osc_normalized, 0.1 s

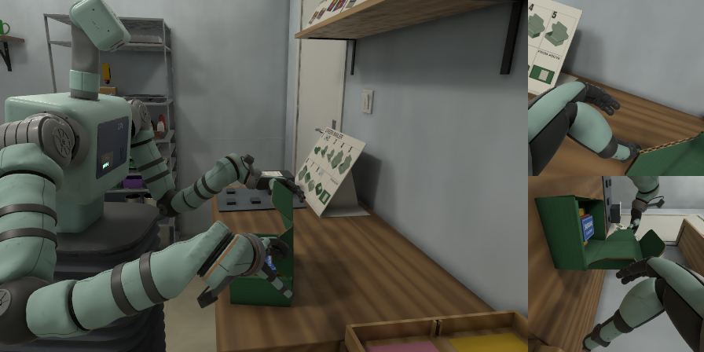R 534 -314 934, 70 21 -69, -5 97 25, 81, tips 12 -11 103, 18 89 104, 3 90 105. L 571 55 947, 58 -67 -47, -76 -65 0, 55, tips 13 -6 104, 18 -73 105, 4 -73 105. Camera 490 -896 1276, 0 96 -27, 100 1 2

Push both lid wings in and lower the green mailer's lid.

[-0.005, 0.006, 0.001, 0.000, 0.000, 0.000, -1.00, 0.000, 0.000, 0.000, 0.000, 0.000, 0.000, 0.000, 0.000, 0.000, 0.000, 0.000, 0.000, 0.000, 0.000, 0.000, -0.36, 0.000, 0.000, 0.000, 0.000, 0.000, 0.000, 0.000, 0.007, 0.002]
